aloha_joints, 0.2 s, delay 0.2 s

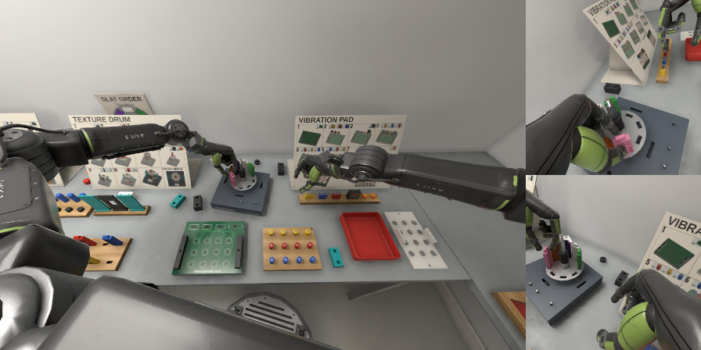R joints 92 38 -105 107 -111 35 -116, 480 -6 164, -17 38 -91, 91 42 0, 28, tips 15 17 124, 15 77 125, 6 43 74, -10 40 66, -21 39 59. L joints 93 63 -112 91 -52 38 157, 495 247 129, -20 -31 -93, -81 59 -2, 7, tips 15 -31 124, 16 -62 125, 6 -43 75, -10 -40 66, -21 -39 60. Torso joints 443. Base. Camera 100 21 609, 64 16 -75, 25 -97 0
[1.619, 1.094, -1.952, 1.596, -0.911, 0.669, 2.736, 0.07, 0.015, -0.031, 0.124, 0.016, -0.062, 0.125, 0.006, -0.043, 0.075, -0.010, -0.040, 0.066, -0.021, -0.039, 0.060, 1.603, 0.657, -1.827, 1.867, -1.944, 0.618, -2.019, 0.29, 0.015, 0.017, 0.124, 0.015, 0.077, 0.125, 0.006, 0.043, 0.074, -0.010, 0.040, 0.066, -0.021, 0.039, 0.059, 0.443, 0.000, 0.000, 0.000]

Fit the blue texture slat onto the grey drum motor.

[1.644, 1.124, -1.913, 1.571, -0.867, 0.827, 2.634, 0.07, 0.015, -0.031, 0.124, 0.016, -0.061, 0.125, 0.006, -0.044, 0.074, -0.010, -0.040, 0.065, -0.021, -0.039, 0.060, 1.603, 0.657, -1.827, 1.868, -1.945, 0.618, -2.018, 0.29, 0.015, 0.017, 0.124, 0.015, 0.076, 0.125, 0.006, 0.043, 0.074, -0.010, 0.040, 0.066, -0.021, 0.039, 0.059, 0.443, 0.000, 0.000, 0.000]
